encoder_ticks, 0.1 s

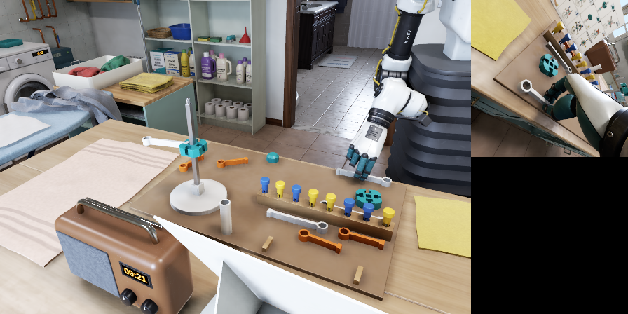R joints -21 5 122 -17 -70 16, 307 -312 27, -9 -21 -97, 96 -27 -3, 3, tips 15 38 124, 24 56 126, 6 56 125, -10 40 62, -21 39 57. Torso joints 463. Base. Camera 1180 -436 553, -84 -22 -49, -23 97 -4
1806,2104,3432,1851,1254,2227,3,15,38,124,24,56,126,6,56,125,-10,40,62,-21,39,57,463,0,0,2048

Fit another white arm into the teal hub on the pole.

1805,2104,3427,1852,1253,2227,0,17,54,118,22,47,123,6,48,121,-10,40,59,-20,40,55,463,0,0,2048
